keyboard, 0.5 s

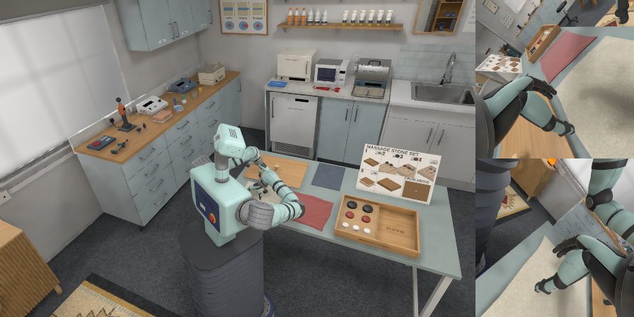R 25 1208 1317, -1 100 -1, -90 0 43, 64, tips 13 1 105, 18 78 106, 4 77 105. L 108 1208 1494, 0 100 0, -90 0 43, 64, tips 13 -1 105, 18 -78 105, 3 -78 105. Base. Camera 1296, -4 57 82, 100 6 0

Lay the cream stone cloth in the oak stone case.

R> d1 f65 x1 L> d2 f65 w1
